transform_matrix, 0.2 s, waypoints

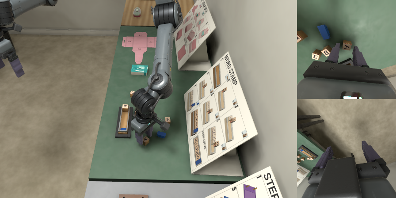R 525 -100 1021, 0 0 -100, 0 -100 0, 94. L 429 417 796, 0 0 -100, 96 -27 0, 42. Base. Camera 897 660 1552, -63 -30 -71, -45 89 1
right matrix: 1.000 0.000 0.000 0.525 0.000 -1.000 0.000 -0.100 0.000 0.000 -1.000 1.021; gripper: 0.094
left matrix: 0.275 0.962 -0.003 0.429 0.962 -0.275 0.001 0.417 0.000 -0.003 -1.000 0.796; gripper: 0.042
base: 0.000 0.000 0.000

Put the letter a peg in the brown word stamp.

left matrix: 0.276 0.961 0.003 0.429 0.961 -0.276 0.001 0.417 0.002 0.002 -1.000 0.785; gripper: 0.000
